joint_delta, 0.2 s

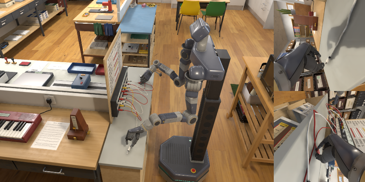R joints 42 12 0 83 61 -92 -139, 475 -311 13, 71 6 -70, 3 99 12, 9, tips 13 30 124, 15 64 125, 6 44 75, -10 40 67, -21 39 59. L joints 84 4 -54 101 6 -42 -57, 475 464 49, 24 67 -70, -97 22 -12, 13, tips 15 -27 124, 15 -66 125, 7 -44 75, -10 -40 66, -22 -39 59. Torso joints 665. Base. Camera 316 1390 1222, 9 -79 -61, -99 -11 -1

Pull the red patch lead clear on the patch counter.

R498501499493498504500501t503500501i500500501m500500500r500500500l501500499 L498502499499498500504499t500500499i500500500m500500500r500500499l500500500 B500500500
